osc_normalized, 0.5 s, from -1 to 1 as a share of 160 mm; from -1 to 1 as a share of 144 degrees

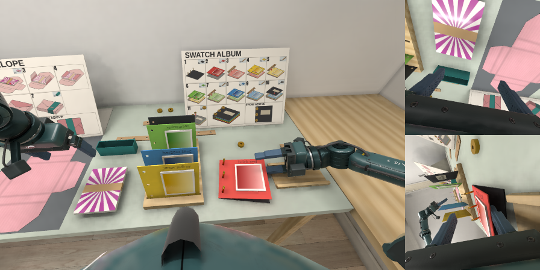R 403 -213 55, 17 93 -33, -6 -33 -94, 66. L 426 328 132, 31 0 -95, 0 100 0, 110. Base. Head -5 45. Camera 110 -7 490, 70 -6 -71, -8 -100 0

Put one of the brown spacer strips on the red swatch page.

[-0.034, -0.226, 0.070, -0.015, 0.000, -0.002, 0.38, 0.000, 0.000, 0.000, 0.000, 0.000, 0.000, -1.00, 0.000, 0.000, 0.000, 0.000, 0.000]
